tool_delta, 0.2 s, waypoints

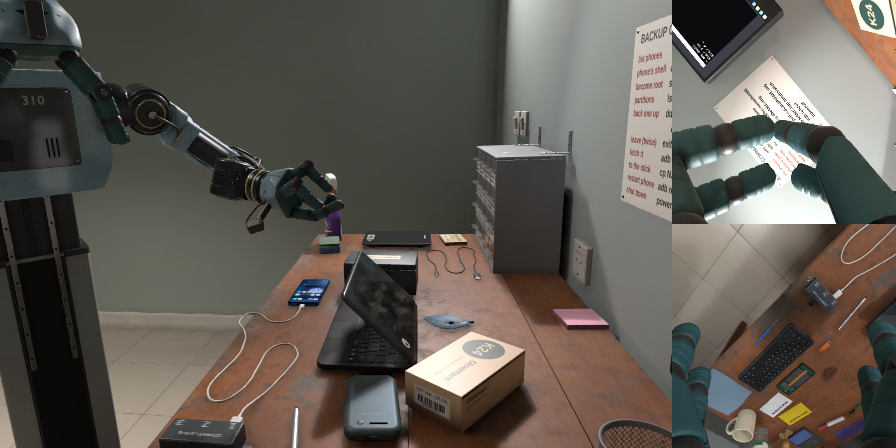R -304 7 513, 0 100 0, 81 0 58, 112, tips 19 -66 131, 19 66 131, -19 66 131, -19 -66 131. L -8 139 756, 86 15 -49, 22 76 61, 0, tips 1 -1 133, 19 -13 105, -19 -13 106, -19 13 106. Camera 416, -1 22 97, 100 4 0

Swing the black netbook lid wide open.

R500500500500500500500 L495558473467488442500t500500499i500499500m500500500r500500501
